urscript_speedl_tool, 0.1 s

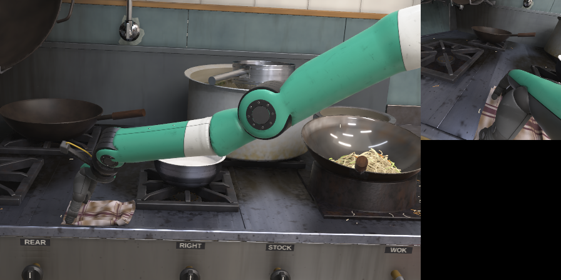R -304 620 1416, -39 92 -1, -5 -1 100, 50, tips 21 10 153, 21 105 155, 8 54 93. Camera 1442, 2 29 96, 100 -6 0

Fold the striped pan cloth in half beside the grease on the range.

speedl(in_tool([0.010, 0.001, -0.094, 0.00, 0.00, 0.00]), a=5)
rq_move(150)
set_thumb([0.006, 0.007, 0.010])
set_index([0.000, 0.000, 0.000])
set_middle([0.000, 0.000, 0.000])
